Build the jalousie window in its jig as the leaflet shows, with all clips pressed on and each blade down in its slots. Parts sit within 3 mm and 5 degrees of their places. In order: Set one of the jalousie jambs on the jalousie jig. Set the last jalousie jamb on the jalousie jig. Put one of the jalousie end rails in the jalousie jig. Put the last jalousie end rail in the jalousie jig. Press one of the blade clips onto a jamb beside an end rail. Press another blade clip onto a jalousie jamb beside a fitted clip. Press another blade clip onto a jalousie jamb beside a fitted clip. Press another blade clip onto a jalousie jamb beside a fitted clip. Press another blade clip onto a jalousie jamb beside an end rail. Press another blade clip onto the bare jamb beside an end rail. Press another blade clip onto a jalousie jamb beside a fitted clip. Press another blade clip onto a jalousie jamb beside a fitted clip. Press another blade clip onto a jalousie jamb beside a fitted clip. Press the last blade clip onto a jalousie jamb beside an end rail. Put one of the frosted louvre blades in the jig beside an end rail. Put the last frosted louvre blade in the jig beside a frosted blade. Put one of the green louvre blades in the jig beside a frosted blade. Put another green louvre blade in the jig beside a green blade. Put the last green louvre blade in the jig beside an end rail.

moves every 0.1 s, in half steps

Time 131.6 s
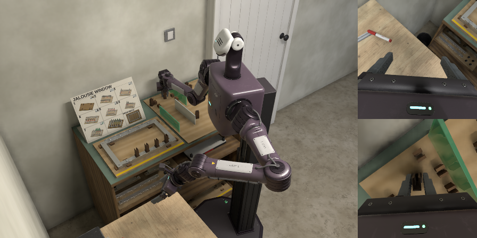C539 R471849747497597525599500511018e524789659 L473792483438577517527500596110e586725446

hold
hold
R500498500
R500488500
R502474501
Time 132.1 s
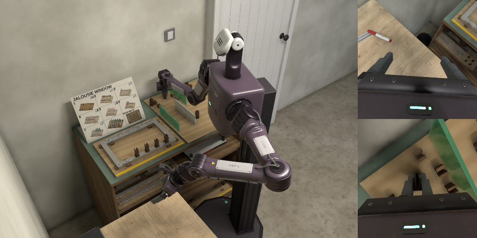C539 R471848747497597525599500511015e524789660 L473792483438577517527500596110e586725446

R503460499
R503454499
R503460499
R503472499
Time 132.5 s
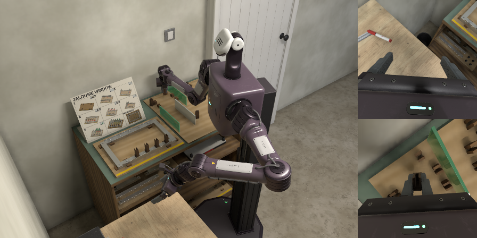C539 R471839747497597526599500511015e525789660 L473792483438577517527500596110e586725446

R502486501
hold
R503498499
R503498499
hold
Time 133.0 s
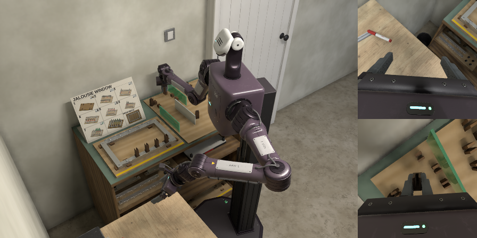C539 R471838747497597525599500511015e525789660 L473792483438577517527500596110e586725446

hold
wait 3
R496494479500498500500
R489490456500496500500
R481486428500494500500
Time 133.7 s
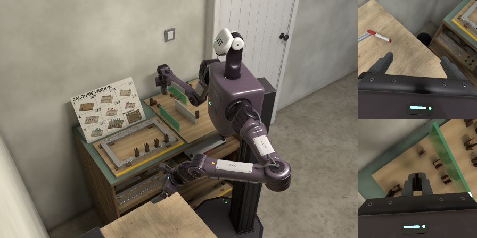C539 R470837744497597525599500512015e527791658 L473791483438577517527500596110e586725446

R475484404500492500500
R470482389500492500500
R467480385498490499500
R466480383498490499500
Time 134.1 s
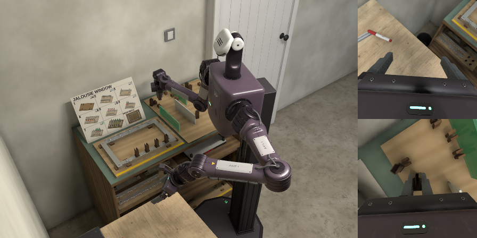C539 R463833723495596526598500518015e534795651 L473792483438577517527500596110e586725446

R466482383498490499500
R466486383498490499500
R466492383497490501500
R468496383499490502500
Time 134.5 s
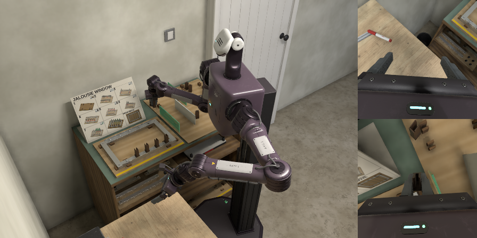C539 R455830697493597525597500526015e540795650 L473792483438577517527500596110e586725446

R466498383500488500500
R466498384498490499500
R466500384498490499500
R466500384499490502500
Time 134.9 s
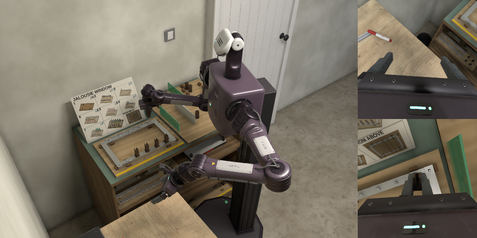C539 R447830667491597524594500534015e538794652 L473792483438577517527500596110e586725446

R466500384499490502500
R466500384498490499500
R466498384498488499500
R466498384499488502500
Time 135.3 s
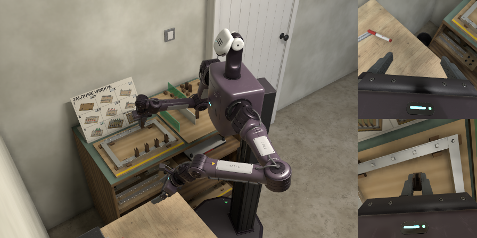C539 R439830641490597523591500542015e529794651 L473792483438577517527500596110e586726446

R466500384499490502500
R466500384500490500500
R464498384498490499500
R466498384497490501500
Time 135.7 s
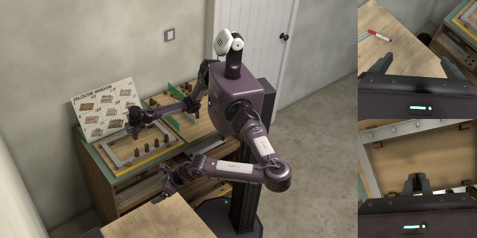C539 R430830615488597523587499549015e515792643 L473792483438577517527500596110e586726446

R467498385499490502500
R470498390499490502500
R471498402497490501500
R479498428498492499500
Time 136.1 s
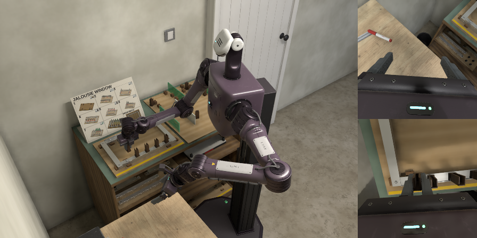C539 R424830592486597522584500554015e504788629 L473792483438577518527500596110e587726446

R489498456
R495500482499498502500
hold
hold
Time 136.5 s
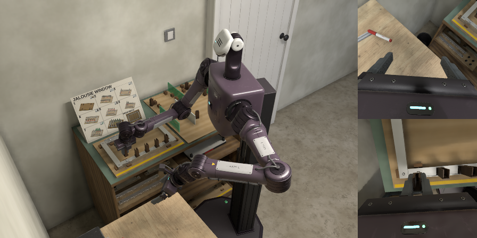C539 R421830583485597521582500557015e502787624 L473792483438577518527500596110e587726446

R503498503
hold
hold
hold
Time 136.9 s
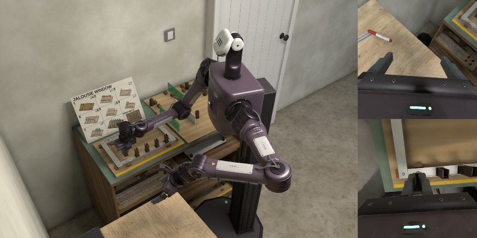C539 R421830583485597521582500557015e502787624 L473792483438577518527500596110e587726446

R500500504
hold
hold
hold
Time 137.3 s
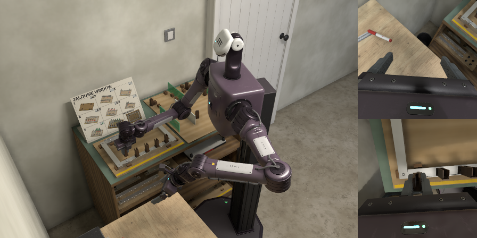C539 R421830584485597521582500557015e502787624 L473792483438577518527500596110e586726446

R502520505
R501540507
R502542505
R501530503
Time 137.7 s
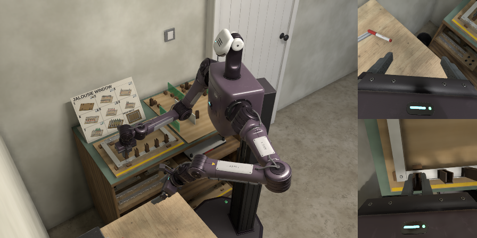C539 R421836584485597521582500557015e503788623 L473792483438577518527500596110e586726446

R501522503
R503516503
R504514502
R501514503
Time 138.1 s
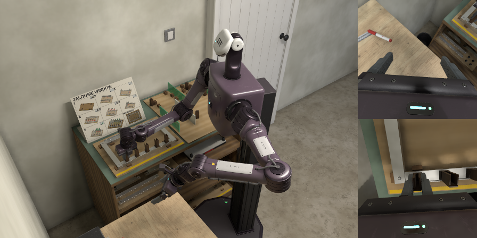C539 R421841584485597521582500557015e504788622 L473792483438577518527500596110e586726446

R500514504
R501512503
hold
hold
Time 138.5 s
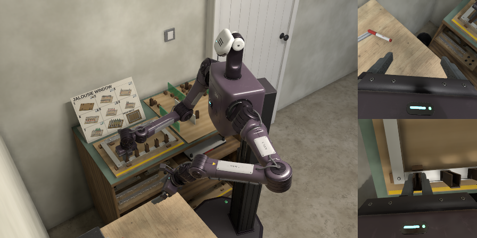C539 R421842584485597521582500557015e504788621 L474791483438576518527500596110e586725446

hold
R502508505
R502504505
R502500505
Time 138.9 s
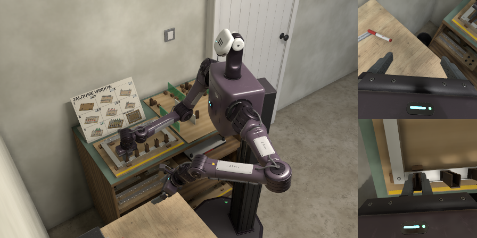C539 R421842584485597521582500557015e504788622 L473792483438577518527500596110e586725446

R502498505
hold
R501496503
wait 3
R501498503
R500502504500500500515
